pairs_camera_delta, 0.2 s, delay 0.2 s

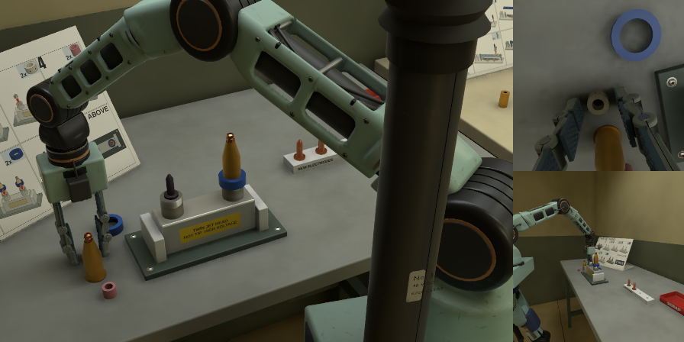R -285 129 1174, 2 84 55, 91 -25 34, 40. Base. Camera 775, -2 -83 -55

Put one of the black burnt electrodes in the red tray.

position x=+0 y=-20 z=-13 rotation rx=+0.1 ry=+0.0 rz=+0.0 grip=-10 | base forward=+0 left=+0 turn_left=+0.0
